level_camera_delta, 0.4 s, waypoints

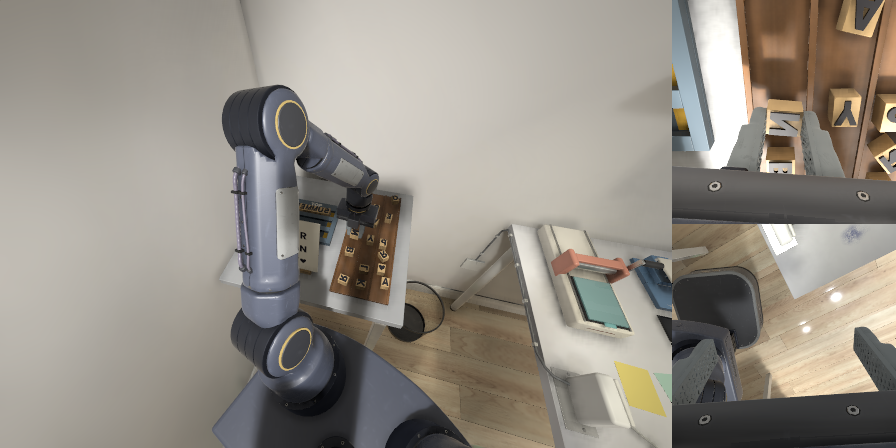R 530 249 -60, 0 100 0, 81 0 -59, 110. L 60 635 463, -1 100 0, 94 0 -34, 27. Base. Head 36 52. Camera 1483, 0 79 62, 100 0 0

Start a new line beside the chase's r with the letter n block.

R500500500500500500500 L474473510500476500495 B500500500 E499500
